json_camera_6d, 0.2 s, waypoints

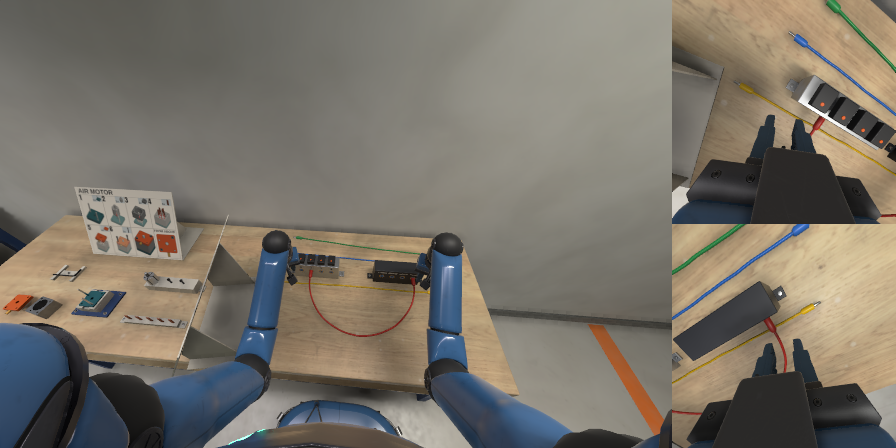R 310 195 802, 3 60 80, 91 31 -27, 27. L -176 161 836, -4 48 88, 96 -22 17, 27. Base. Camera 843, 0 -69 -73
{"right": {"position": [0.310, 0.195, 0.802], "rotation": [0.407, -0.737, 0.540, 0.913, 0.307, -0.269], "gripper": 0.027}, "left": {"position": [-0.176, 0.161, 0.836], "rotation": [-0.274, -0.851, 0.448, 0.961, -0.221, 0.168], "gripper": 0.027}, "base": [0.000, 0.000, 0.000]}

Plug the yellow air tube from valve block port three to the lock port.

{"right": {"position": [0.317, 0.200, 0.801], "rotation": [0.531, -0.680, 0.506, 0.847, 0.402, -0.348], "gripper": 0.027}, "left": {"position": [-0.206, 0.162, 0.842], "rotation": [-0.417, -0.809, 0.414, 0.906, -0.332, 0.263], "gripper": 0.027}, "base": [0.000, 0.000, 0.000]}
